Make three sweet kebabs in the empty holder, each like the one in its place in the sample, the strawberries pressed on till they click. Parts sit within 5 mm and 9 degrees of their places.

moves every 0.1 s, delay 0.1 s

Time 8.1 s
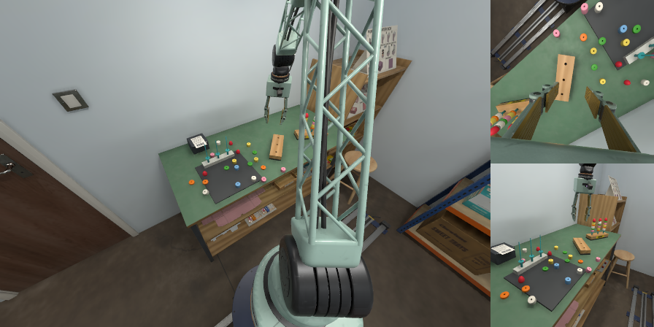C546 R545633470503600508402501521068e543475371

R453500488496500502500
R453500488496500502483
R453500488496500503500
R453501489497500503490
R453501489498500502500
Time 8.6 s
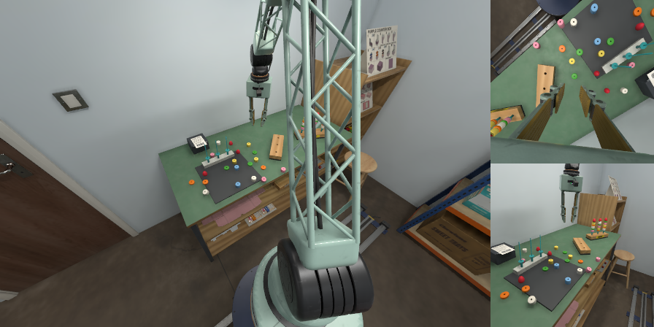C546 R519633463502600502402501522039e531475370

R453501490
R454501491
R454501491
R453501491
R454502491
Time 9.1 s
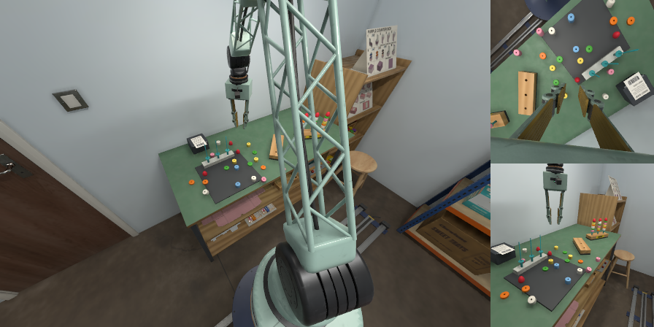C546 R494634457502600501402501522036e517475368

R456506491
R460513492
R473527495
R487539498
R496545500
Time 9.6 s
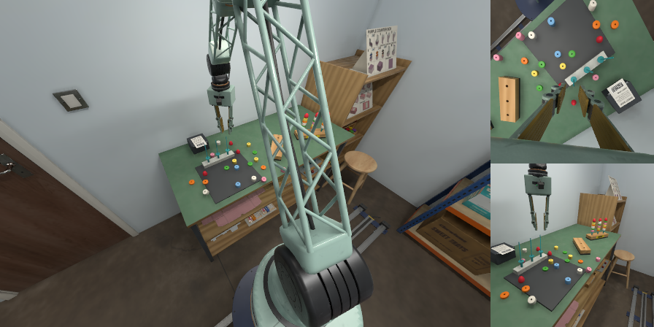C546 R474642453502600501402502521036e505479369

R499544501
R501537501
R501531501
R501522501
R501516500
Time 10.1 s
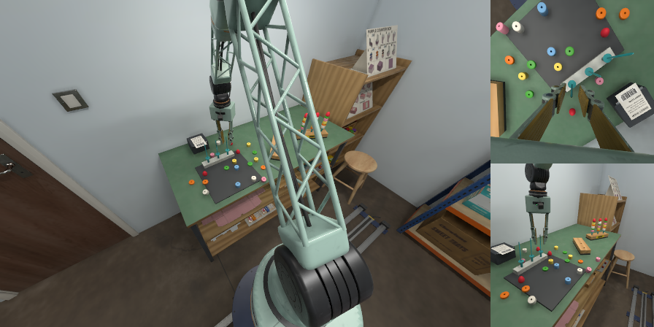C546 R473663453501600500402501521036e501490379

R501508500
hold
R500500500500500500500
hold
hold
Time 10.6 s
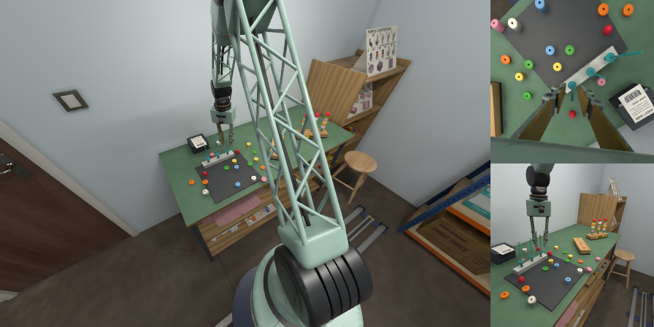C546 R474666454500600501402500521036e500492381

R500500499500500500484
R501500499500500500473
R501500499
R501500499
hold
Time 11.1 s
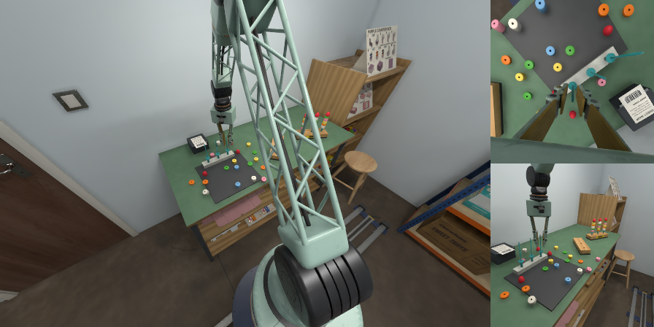C546 R474666453501600501402500521017e500492381

hold
hold
R499500500500500500492
hold
R500500500
hold
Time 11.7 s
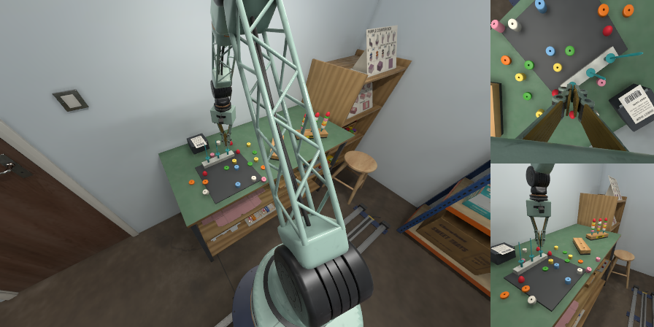C546 R474666453501600501402500521004e500492381

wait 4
R500498500
R500496500
R500493500
R500491500
R500488500
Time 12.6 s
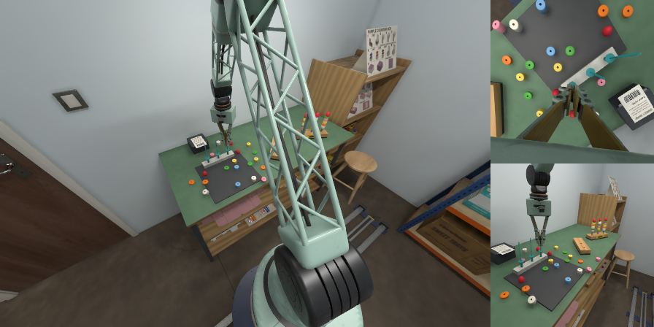C546 R474664453500600501402500521004e501491380

R500485500
R500483500
R501482500
R503477501
R508472503
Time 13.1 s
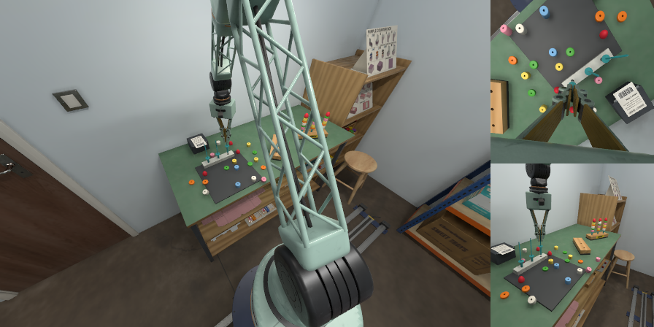C546 R474656453500600501402500521004e502486376

R520475508
R531483515
R539493518
R540499518
R540501518
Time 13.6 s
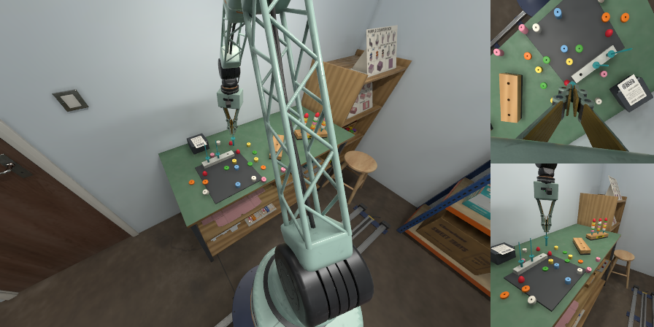C546 R486645459500600500402500521004e511482374

R539501519
R539500520
R540500521
R540500520
R541501519
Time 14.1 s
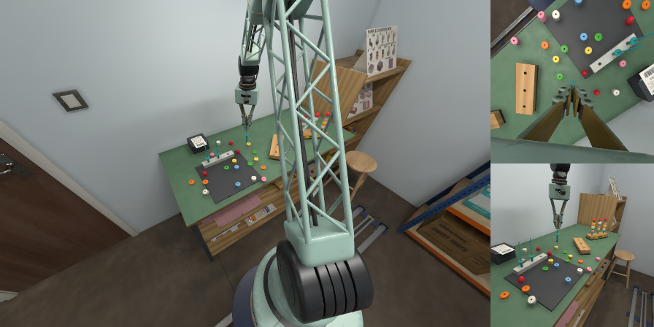C546 R508645469500600500402500521004e523485380

R541501519
R541500519
R541499518
R541499517
R540500517
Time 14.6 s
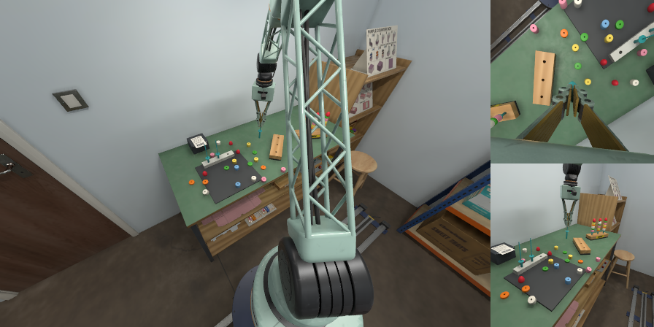C546 R530645480500600500402500521004e536489386

R540500518
R540500517
R540501516
R539503517
R537505516
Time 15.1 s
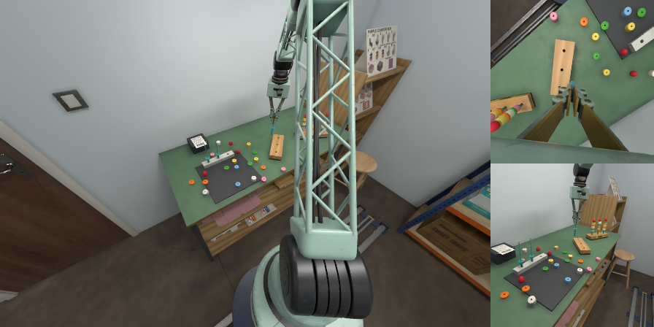C546 R552645489500600500402500521004e548495392

R527513512
R518519508
R508519505
R503515502
R500508500
